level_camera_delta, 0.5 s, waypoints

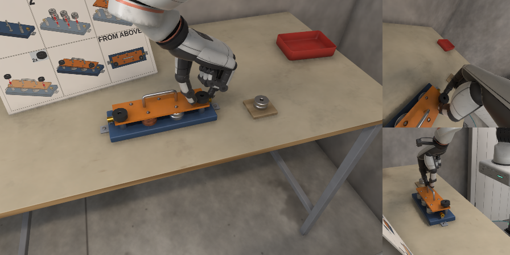R 25 431 530, 0 100 -1, 88 0 47, 16, tips 22 41 177, 21 92 178, 10 63 89, -14 60 79, -31 60 72. Camera 507, 0 72 70, 100 0 0

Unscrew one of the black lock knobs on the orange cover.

R501500499499458500485t501509498i501491498m500500501r500500500l501500500
